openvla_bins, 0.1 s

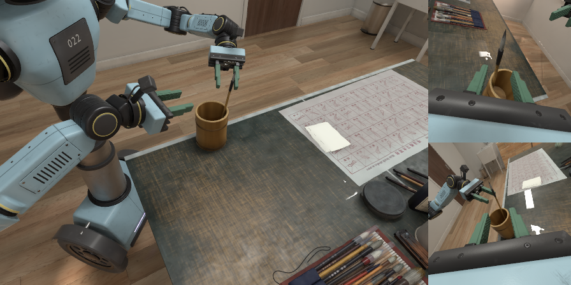R -76 -99 635, 67 -25 69, 62 71 -34, 38. L 40 -179 825, 1 95 -31, -99 -5 -16, 45. Camera 1449, 3 -69 -73

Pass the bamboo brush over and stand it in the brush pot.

128 128 128 128 128 128 88 128 115 130 128 128 128 104
